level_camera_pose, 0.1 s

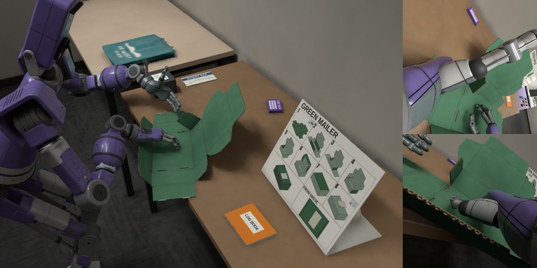R -224 1043 1409, 31 95 9, 94 -32 10, 24, tips 70 70 92, 21 107 124, 3 112 125, -13 107 122. L -209 931 1590, 20 9 -98, -83 -52 -21, 80, tips 123 -11 37, 22 -106 124, 4 -106 126, -12 -107 122. Base. Camera 1818, -4 57 82, 100 7 0
R444761602531595509594468510024t500500500i500500500m500500500r500500500 L448733647520509402417448479080t500500500i500500500m500500500r500500500 B500500500

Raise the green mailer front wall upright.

R444762602529595509595471510021t499501499m499497501 L440735649519509402411460479080t500500501
